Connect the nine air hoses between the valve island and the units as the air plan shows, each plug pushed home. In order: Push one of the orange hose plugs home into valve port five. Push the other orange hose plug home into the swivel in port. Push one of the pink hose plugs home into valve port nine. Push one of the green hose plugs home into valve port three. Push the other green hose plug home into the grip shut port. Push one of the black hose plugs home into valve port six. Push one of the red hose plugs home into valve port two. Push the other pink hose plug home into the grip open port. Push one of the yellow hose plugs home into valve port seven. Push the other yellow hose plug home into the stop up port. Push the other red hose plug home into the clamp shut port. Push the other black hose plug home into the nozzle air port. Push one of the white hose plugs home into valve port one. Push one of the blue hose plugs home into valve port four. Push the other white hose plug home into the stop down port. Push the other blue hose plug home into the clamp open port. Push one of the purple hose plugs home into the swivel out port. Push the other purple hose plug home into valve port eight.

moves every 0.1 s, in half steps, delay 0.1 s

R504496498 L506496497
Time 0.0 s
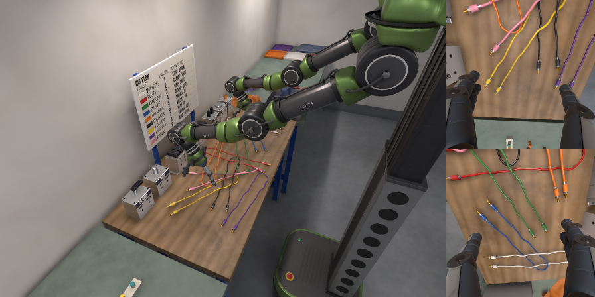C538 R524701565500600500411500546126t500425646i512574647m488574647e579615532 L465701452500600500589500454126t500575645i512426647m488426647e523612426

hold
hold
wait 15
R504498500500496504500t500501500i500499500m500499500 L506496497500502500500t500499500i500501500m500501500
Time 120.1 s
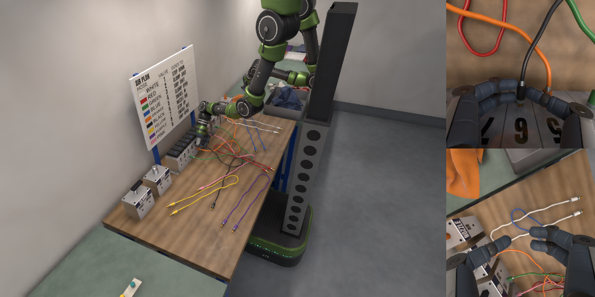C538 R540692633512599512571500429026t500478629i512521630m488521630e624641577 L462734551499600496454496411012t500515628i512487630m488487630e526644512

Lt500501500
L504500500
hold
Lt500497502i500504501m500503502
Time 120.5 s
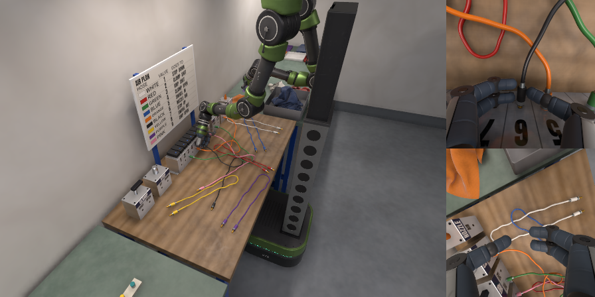C538 R540692632512599512571501429026t500478629i512521630m488521630e624641577 L462734551499600496454496411014t500517628i512486630m488485629e526644511

Lt500502502
L502498498t500502501i500504501m500504501
Li500505500m500505500
Li500505500m500506500
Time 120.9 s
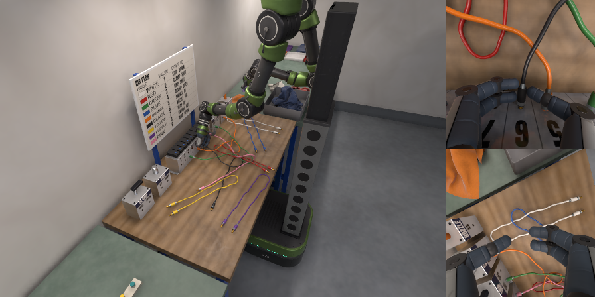C538 R540692633512599512571501429026t500478629i512521630m488521630e624641577 L462734551499600496454496411012t500518630i512490631m488488631e526644511

Li500505500m500501500
Lt500497499i500501499m500502498
Lt500491495i500504496m500506495
L500500498t500485492i500508494m500511494
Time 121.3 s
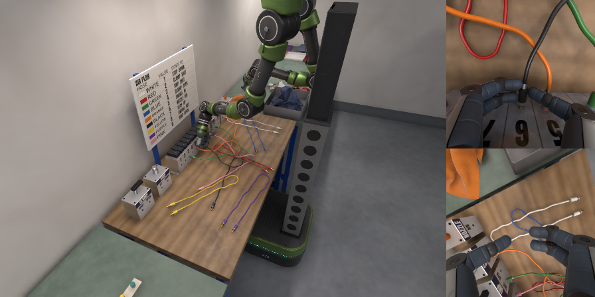C538 R540692633512599512571501429026t500478629i512521630m488521630e624641577 L462734551499600496454496411010t500518629i512494631m488490631e526644511

Lt500485491i500510494m500512493
L494498501t500487492i500509495
L487496506
L477494509
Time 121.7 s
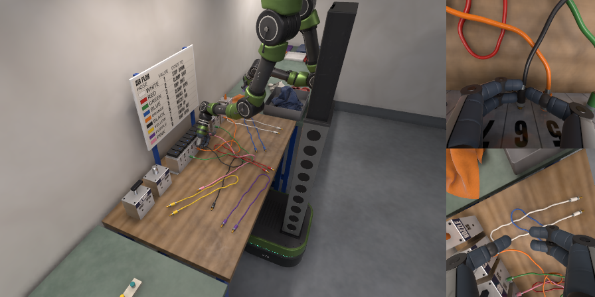C538 R540692632512599512571501429026t500478629i512521630m488521630e624641577 L462734551499600496454496411005t500515627i512495629m488490630e526644511

L469494514
L467494514
hold
L483494506
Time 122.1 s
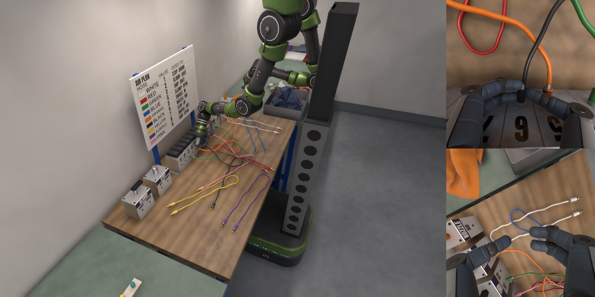C538 R540692632511599512571501429026t500478629i512521630m488521630e624641577 L461734551499600496454496411005t500514627i512495629m488490631e524643513

R498500498500500498500 L494496503
L500496500
R496500500
hold
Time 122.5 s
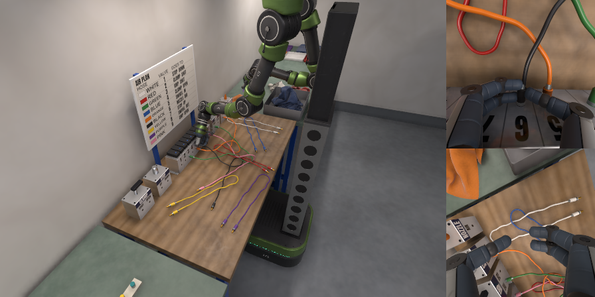C538 R540692632512598512571500429026t500478629i512521630m488521630e624641577 L461733551499600496454496411005t500514627i512495629m488490631e524643513

hold
L498496500
hold
L502498498
